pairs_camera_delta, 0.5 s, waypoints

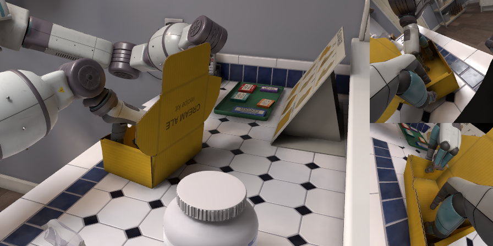R -112 87 911, 2 92 40, 93 -16 32, 22, tips 22 28 153, 22 87 155, 9 54 93. L -19 2 1008, 0 92 40, 53 -34 77, 0, tips 22 -48 152, 25 -72 152, 9 -55 83. Base. Camera 474, 0 -91 -41

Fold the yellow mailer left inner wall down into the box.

R: position x=-1 y=+15 z=+3 rotation rx=+0.1 ry=-0.7 rz=+0.5 grip=-2 thumb thumb_x=-3 thumb_y=+1 thumb_z=+0 index index_x=+0 index_y=-2 index_z=-1 middle middle_x=+0 middle_y=+0 middle_z=+0 | L: position x=+0 y=+18 z=+6 rotation rx=+0.1 ry=+0.0 rz=+0.3 thumb thumb_x=+2 thumb_y=-17 thumb_z=-6 index index_x=+2 index_y=+13 index_z=-4 middle middle_x=+0 middle_y=+0 middle_z=-4 | base forward=+0 left=+0 turn_left=+0.0
